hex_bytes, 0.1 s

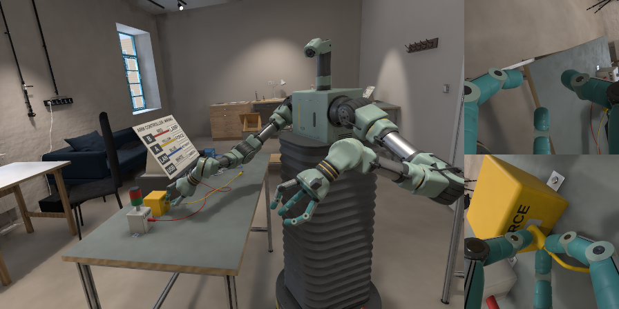R -318 492 1079, -73 66 17, 65 75 -15, 12, tips 0 -19 146, 9 7 144, -8 7 144. L 106 357 652, -78 62 -11, -61 -79 -9, 46, tips 0 31 147, 26 -15 146, -27 -15 146. Base. Camera 546, -2 27 96, 100 9 0

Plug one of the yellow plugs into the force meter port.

7F183D7CA800800800FFF800800800800800800800800800800800800800800800ADE800800800800800800800800800800800800
